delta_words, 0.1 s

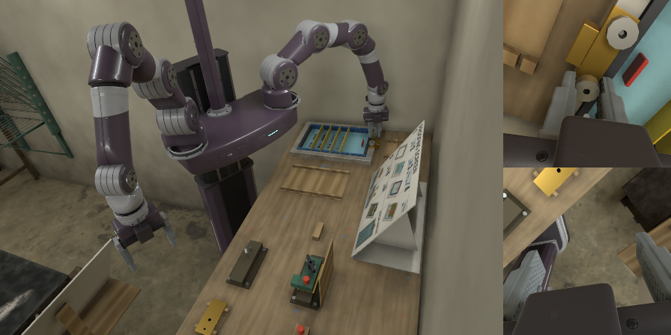R -334 606 541, 0 100 0, -82 0 -58, 94. L 410 852 1299, 0 100 0, -99 0 12, 24. Base. Camera 904, -9 59 80, 99 15 0

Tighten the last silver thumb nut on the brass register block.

R tipaway 0 L left 1 cw 20 close 6 B500500500
